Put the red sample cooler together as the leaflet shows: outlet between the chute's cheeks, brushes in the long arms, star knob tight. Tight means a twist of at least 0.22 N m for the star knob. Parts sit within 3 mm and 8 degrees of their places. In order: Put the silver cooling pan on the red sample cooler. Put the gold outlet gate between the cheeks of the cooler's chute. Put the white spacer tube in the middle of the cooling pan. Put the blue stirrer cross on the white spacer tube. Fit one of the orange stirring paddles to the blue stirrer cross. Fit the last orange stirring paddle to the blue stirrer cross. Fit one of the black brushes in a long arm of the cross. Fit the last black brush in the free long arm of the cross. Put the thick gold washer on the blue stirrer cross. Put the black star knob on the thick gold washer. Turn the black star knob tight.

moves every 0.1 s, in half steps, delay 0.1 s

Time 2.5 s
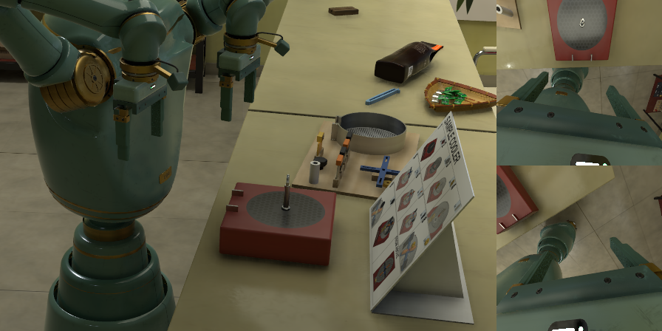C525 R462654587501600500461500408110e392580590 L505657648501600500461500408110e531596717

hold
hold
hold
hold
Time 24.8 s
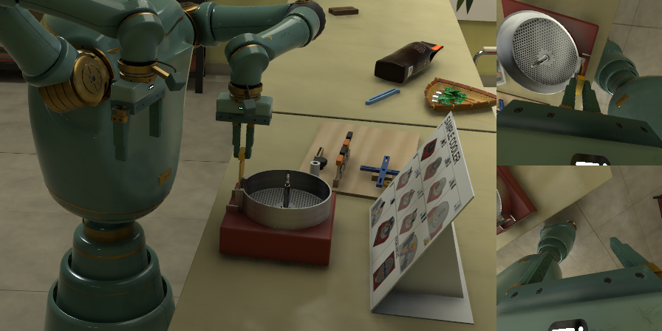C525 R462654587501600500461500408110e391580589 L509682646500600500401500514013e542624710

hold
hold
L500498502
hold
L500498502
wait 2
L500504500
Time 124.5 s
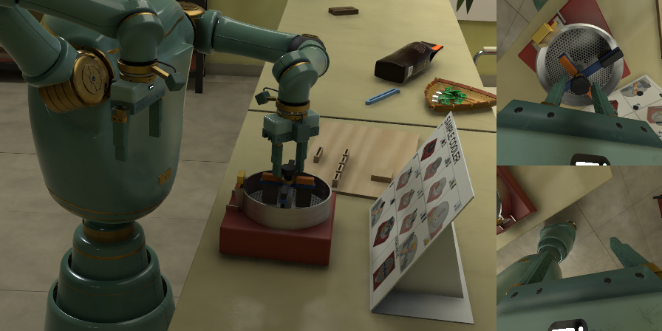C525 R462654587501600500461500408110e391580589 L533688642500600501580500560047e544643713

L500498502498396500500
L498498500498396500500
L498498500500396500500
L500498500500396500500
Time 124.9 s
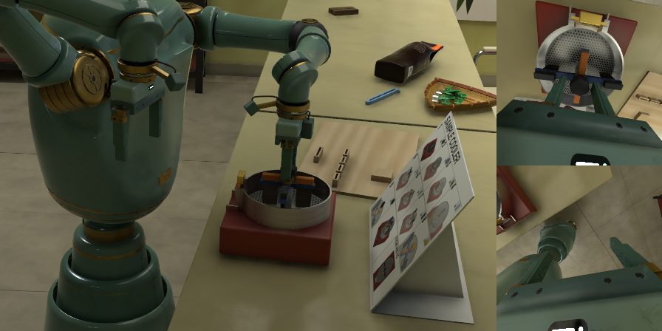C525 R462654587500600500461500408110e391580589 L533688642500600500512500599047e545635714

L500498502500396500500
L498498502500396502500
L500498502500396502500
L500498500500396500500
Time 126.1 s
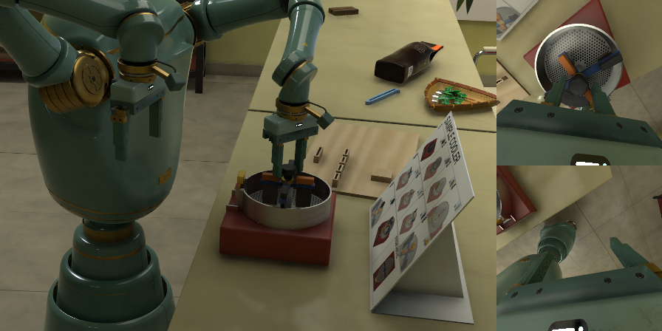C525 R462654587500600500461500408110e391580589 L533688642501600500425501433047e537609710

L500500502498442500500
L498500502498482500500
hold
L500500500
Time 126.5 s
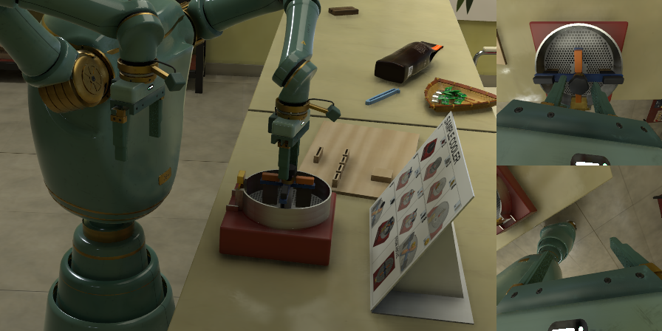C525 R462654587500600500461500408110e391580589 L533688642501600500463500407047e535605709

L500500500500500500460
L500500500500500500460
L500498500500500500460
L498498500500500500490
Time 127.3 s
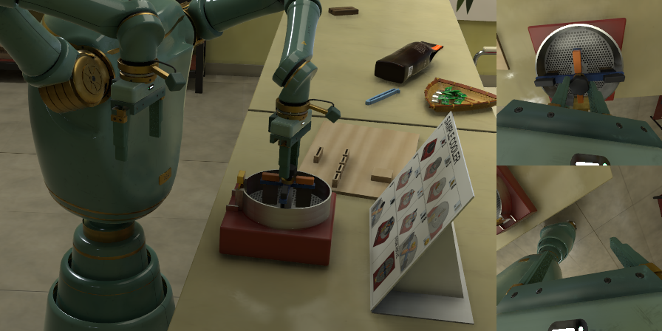C525 R462654587501600500461500408110e391580589 L533688642501600500450500414034e536607710

L498498500500606500500
L498498498500606500500
L498498498500608500500e514538502
L498498498500608500500
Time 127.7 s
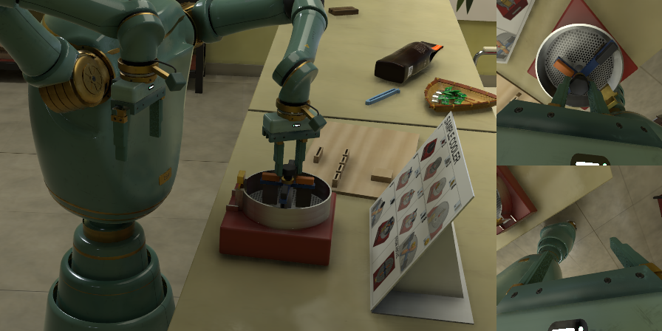C525 R462654587501600500461500408110e391580589 L533688643500600499403500476034e541616712

L498498498500606500500
L498498498500606500500
L498498498500608500500
L496498499500608500500
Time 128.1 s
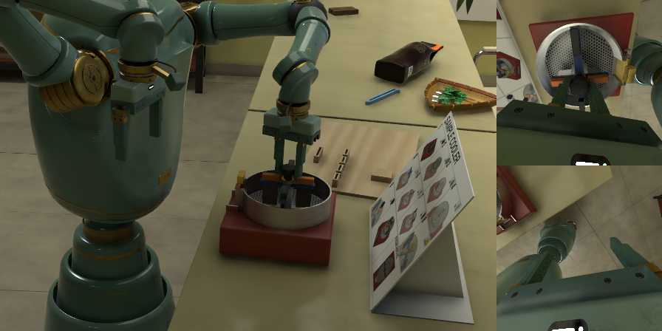C525 R462654587501600500461500408110e391580589 L533688642500600500416500554034e543624713

L496498499500608502500
L496498499500608502500
L496498499500606502500
L496498499500606500500
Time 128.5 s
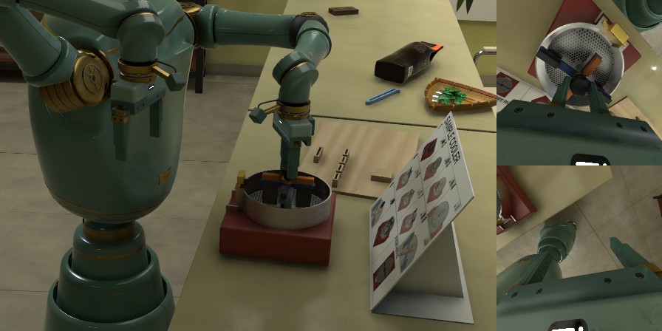C525 R462654587500600500461500408110e391580589 L534689642500600500482500598034e545633714

L496498499500608500500
L496498499500608500500
L496498499502608500500
L496498499502608500500
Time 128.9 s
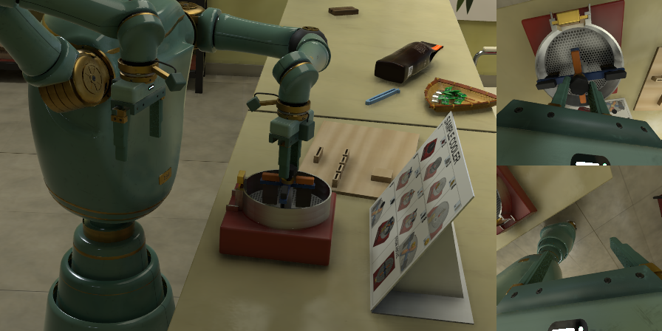C525 R462654587500600500461500408110e391580589 L534689642500600500559500581034e545641713

L496498501500608500500
L496498501500608500500
L496498501500608500500
L496498501500606500500e489540490
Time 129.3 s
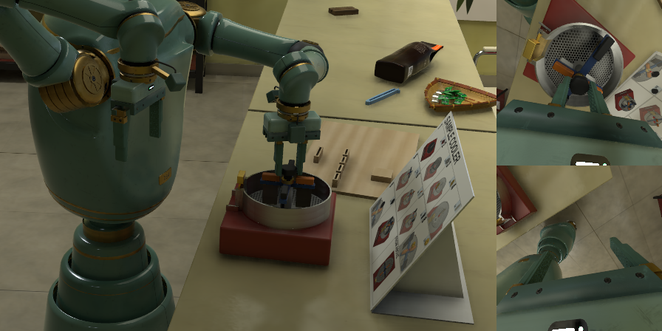C525 R462654587500600500461500408110e391580589 L533689642500600501599500512034e544649712

L498498502500606500500
L498498502500608500500
L498498502500600500500
L498498500500560500500
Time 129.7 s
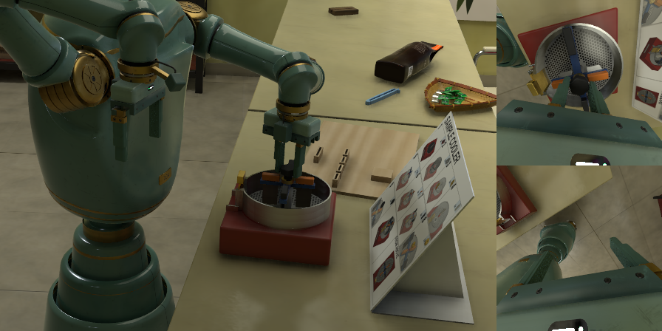C525 R462654587500600500461500408110e391580589 L533689642501600501583500444034e541657710

L498498500500520500500
hold
hold
L498498502500500500514
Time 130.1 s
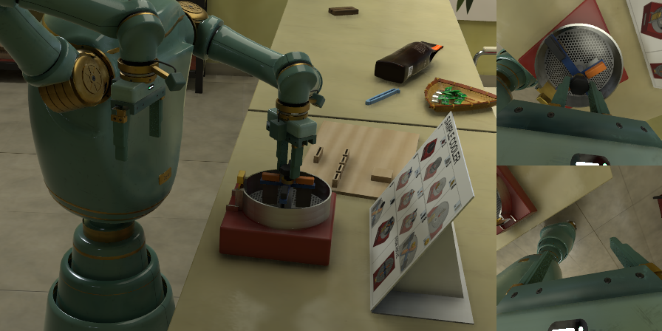C525 R462654587501600500461500408110e391580589 L533689642501600501557500417034e540659709

L498498502500500500513
hold
L500498500
L500498500500478500500
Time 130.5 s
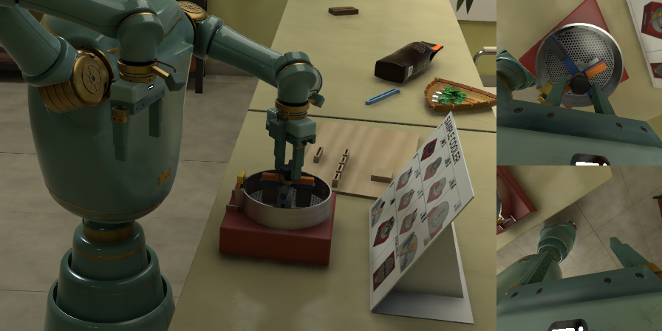C525 R462654587501600500461500408110e391580589 L533688642501600501556500417047e540659709

L500500500500438500500e505488505
L500498500498410500500
L500498500498402500500
L500498502500400500500
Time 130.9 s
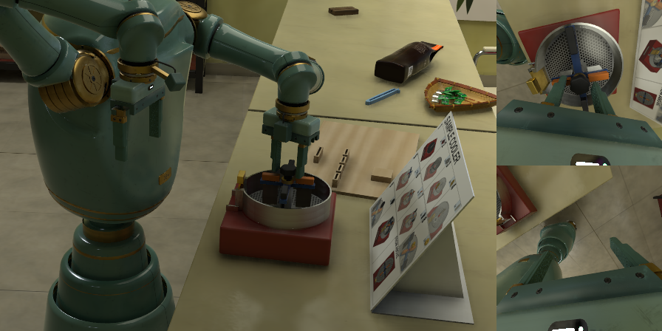C525 R462654587501600500461500408110e391580589 L533688642501600501585500447047e542656710

L500500502500400500500
L500498500500402500500e507470507
L500498500498402502500
L498498502498402500500
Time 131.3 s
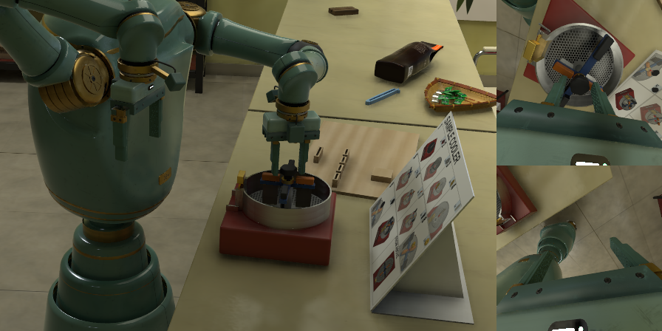C525 R462654587501600500461500408110e391580589 L533688642500600501596500530047e544648712

L498498502500402500500
L500498500500402500500
L500498500500402500500
L500498502500402500500
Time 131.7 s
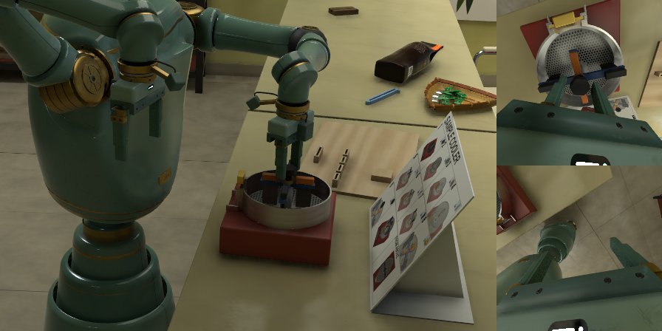C525 R462654587501600500461500408110e391580589 L533688642500600500549500587047e545640713

L500498500500402500500
L500498500500402500500
L500498500498402500500
L500498502498402500500
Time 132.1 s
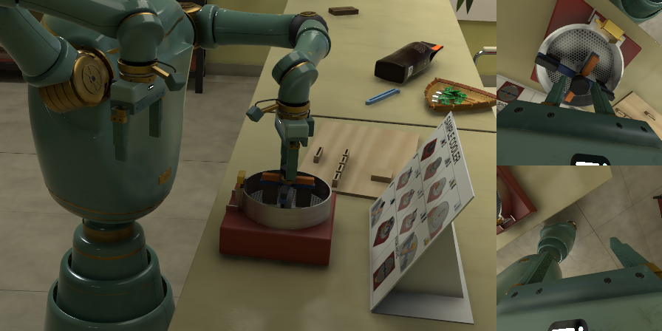C525 R462654587501600500461500408110e391580589 L533688642500600500475500597047e544632713

L500500502500402502500
L498500500500402502500
L498498500500402500500
L498498500500402500500
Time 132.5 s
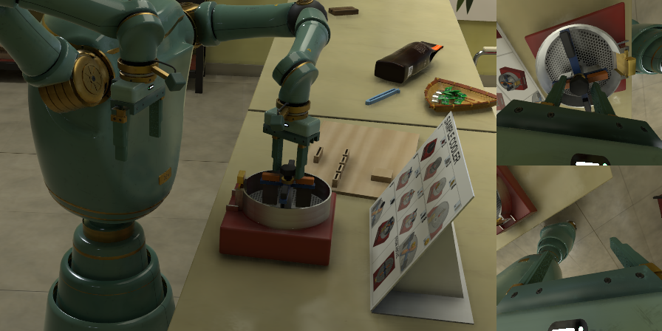C525 R462654587500600500461500408110e391580589 L533689642500600499421500561047e543624713

L500498500500402500500
L500498502500424500500
L500498502500464500500
hold
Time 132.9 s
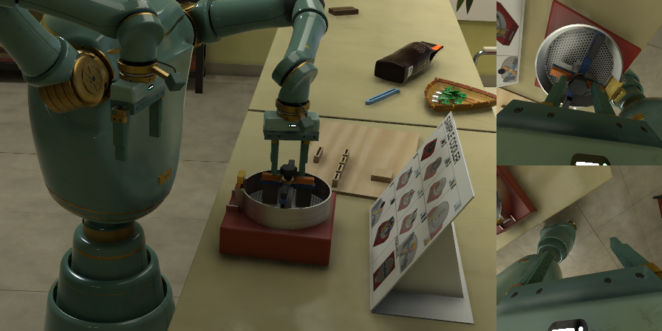C525 R462654587501600500461500408110e391580589 L533688642501600499400500493047e541617712

hold
L498500500500502500481
hold
hold
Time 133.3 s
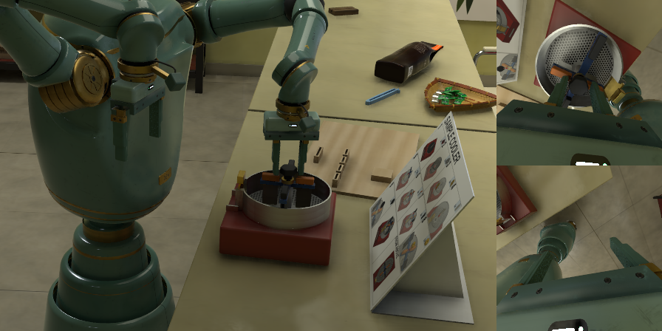C525 R462654587501600500461500408110e391580589 L533688642501600499400500492042e541616712

hold
L498500502500506502500
L498500502500542502500
L498500502500580500490
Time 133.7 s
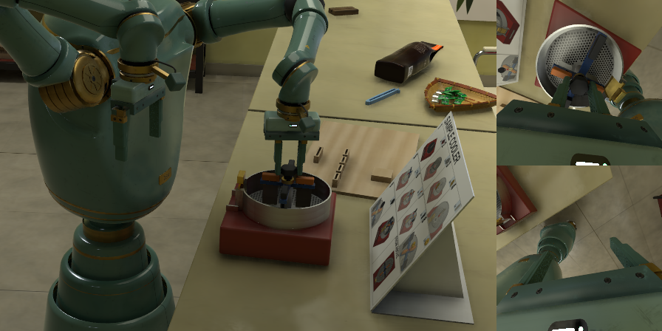C525 R462654587501600500461500408110e391580589 L533688642501600499400501499034e541616712

L498500502500596502500
L498500500500600502500
L498500500502600500500
L498500500502598500500
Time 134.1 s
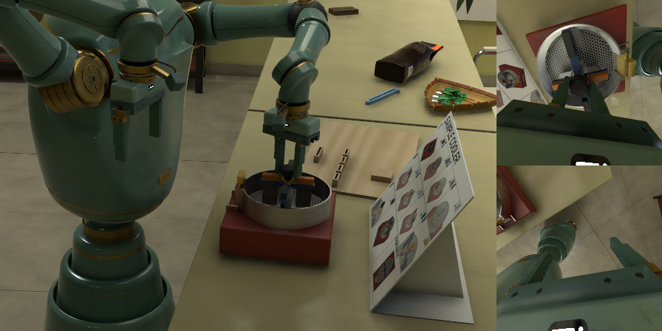C525 R462654587501600500461500408110e391580589 L533688642500600499424501565034e543624713

L498500500500598502500
L498500500500600502500
L498498500502600500500
L498498500502600500500
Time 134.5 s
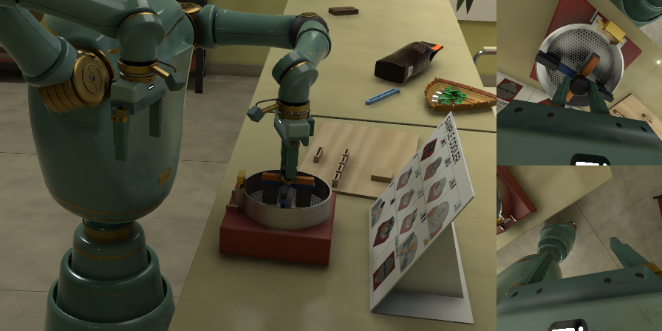C525 R462654587501600500461500408110e391580589 L533688642500600499480501598034e545632714

L498498500502598500500
L498500500502598500500
L498498500502600500500
L498498500502600500500
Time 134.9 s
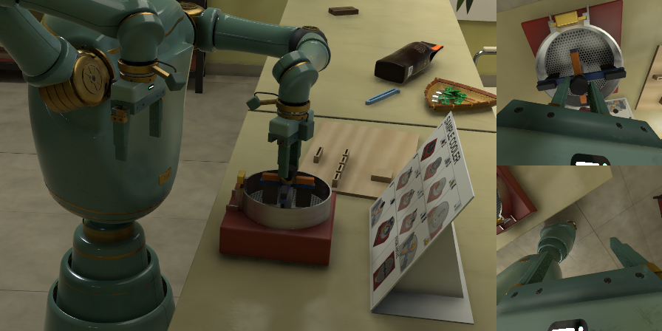C525 R462654587501600500461500408110e391580589 L533688642500600500561500579034e545640714

L498498500500600500500
L498498498500600500500
L498498498500598500500
L496498497500598500500e489542490
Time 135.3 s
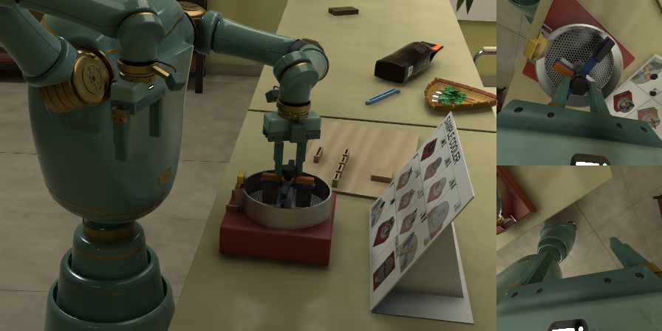C525 R462654587501600500461500408110e391580589 L533688642500600501597500525034e544647712

L496498497498600500500
L496498497498598500500
L496498497498586500500
L496498497498570500500
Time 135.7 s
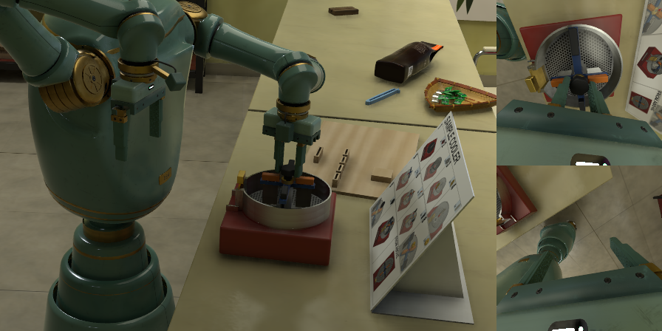C525 R462654587500600500461500408110e391580589 L533689642501600501584500446034e542655710

L496498497498556502500
L496498497500544502500
L496498497500526500500
hold
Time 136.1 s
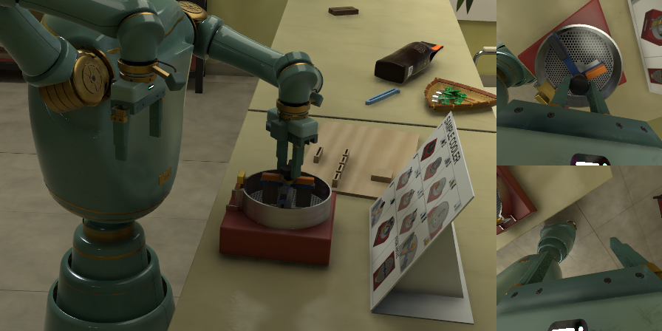C525 R462654587501600500461500408110e391580589 L533689642501600501560500420034e541659710

hold
L496498499500506502518
hold
hold
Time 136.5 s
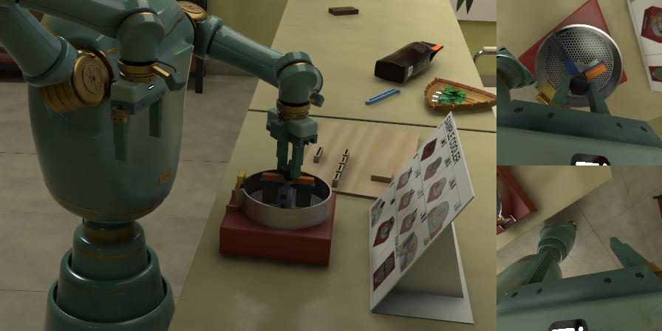C525 R462654587500600500461500408110e391580589 L533689642501600501559500420034e540659709

L498500500500502500500
L500490500
L500472500
L500452500500500500504
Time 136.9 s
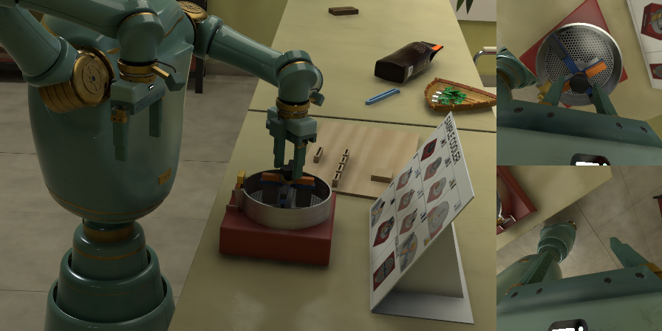C525 R462654587500600500461500408110e391580589 L533687642500600501558500418052e540658709

L498436502
L498426502500500500503
L500428500
L500440500
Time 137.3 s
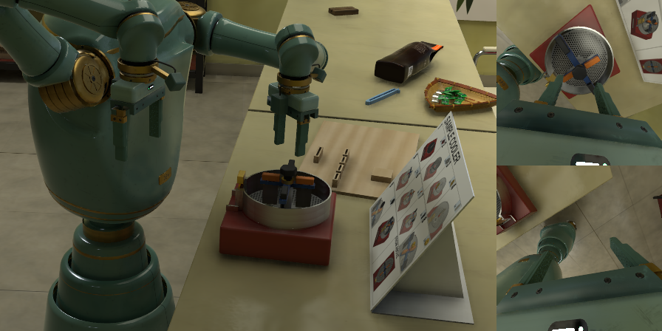C525 R462654587501600500461500408110e391580589 L533673642501600501558500418059e543646709

L500458500
L500476502
L500490502
L500496500
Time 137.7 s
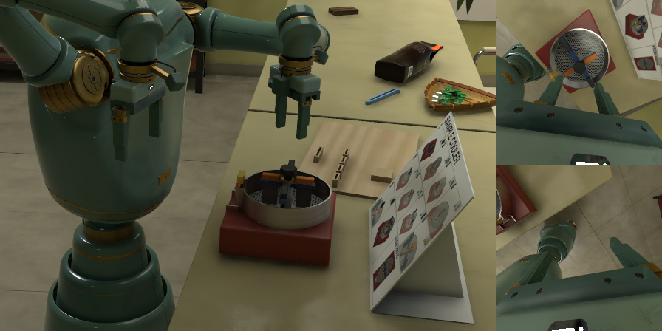C525 R462654587501600500461500408110e391580589 L533665642501600501558500418059e543637708

hold
hold
hold
hold
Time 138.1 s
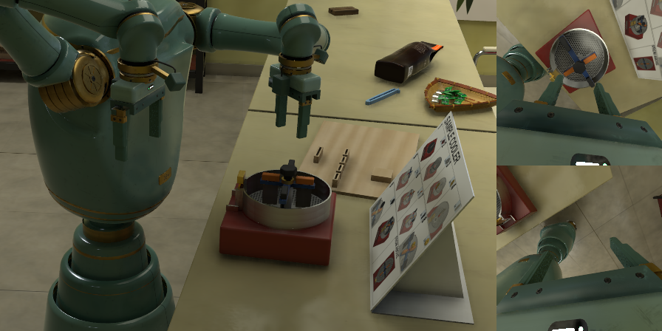C525 R462654587501600500461500408110e391580589 L533665642501600501558500418059e543636708

hold
hold
hold
hold
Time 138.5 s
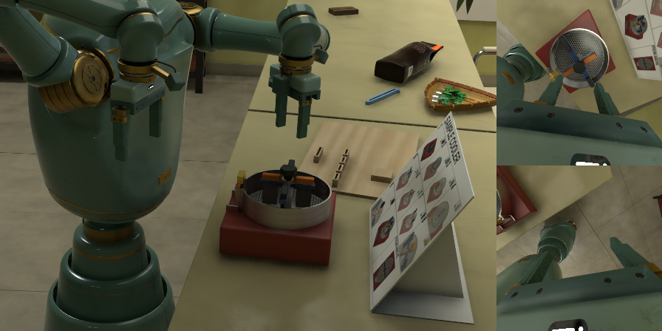C525 R462654587501600500461500408110e391580589 L533665642501600501558500418059e543636708

done
